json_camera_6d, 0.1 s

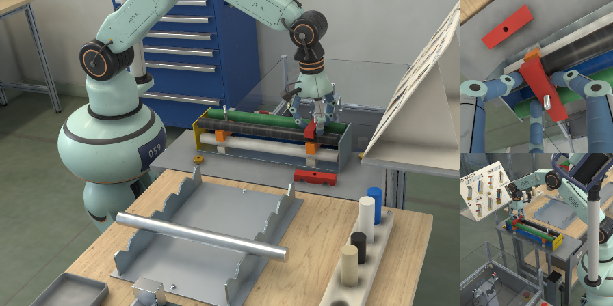R 221 -72 1419, 15 86 48, -11 -47 88, 43, tips 0 -30 146, 26 15 146, -25 14 146. Base. Camera 1687, -11 -86 -50
{"arm": {"position": [0.221, -0.072, 1.419], "rotation": [-0.983, 0.181, -0.026, -0.109, -0.469, 0.876], "gripper": 0.043, "thumb": [0.000, -0.030, 0.146], "index": [0.026, 0.015, 0.146], "middle": [-0.025, 0.014, 0.146]}, "base": [0.000, 0.000, 0.000]}

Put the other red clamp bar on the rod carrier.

{"arm": {"position": [0.220, -0.081, 1.414], "rotation": [-0.983, 0.181, -0.026, -0.110, -0.469, 0.876], "gripper": 0.043, "thumb": [0.000, -0.030, 0.146], "index": [0.026, 0.015, 0.146], "middle": [-0.025, 0.014, 0.146]}, "base": [0.000, 0.000, 0.000]}
